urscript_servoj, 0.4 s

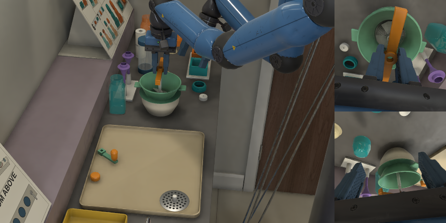R joints 48 -9 122 28 -111 -80, 344 -360 145, 32 30 -90, -69 73 1, 94. L joints -52 43 55 0 -98 -39, 444 -253 160, 0 0 -100, 100 -3 0, 23. Torso joints 806. Base. Camera 350 1219 1034, 4 -82 -58, -100 -6 3
servoj([0.8317, -0.1569, 2.1287, 0.4897, -1.9416, -1.3976]) # right
rq_move(0) # right
servoj([-0.9115, 0.7426, 0.9642, -0.0031, -1.7037, -0.6873]) # left
rq_move(192) # left
set_torso([0.806])
set_base([0.000, 0.000, 0.0000])

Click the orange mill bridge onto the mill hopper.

servoj([-0.9130, 0.7423, 0.9387, -0.0032, -1.6771, -0.6858]) # left
rq_move(255) # left
